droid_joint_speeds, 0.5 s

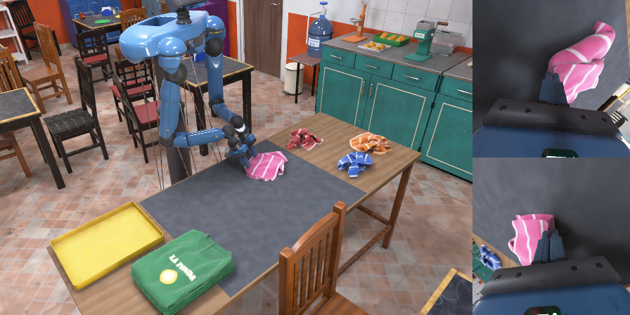R joints -25 -20 119 -12 -75 -64, 394 -116 846, 46 0 -89, -89 0 -46, 6. L joints -45 -10 111 -18 -80 -46, 392 5 844, 46 -2 -89, 89 0 46, 2. Torso joints 720. Base. Camera 971 -1606 1981, -33 76 -56, 93 37 -3

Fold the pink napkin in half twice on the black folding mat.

[-0.09, -0.11, -0.02, -0.06, 0.13, 0.12, 1.00, -0.11, -0.08, -0.01, -0.06, 0.07, 0.12, 0.99, 0.000, 0.000, 0.000, 0.000]
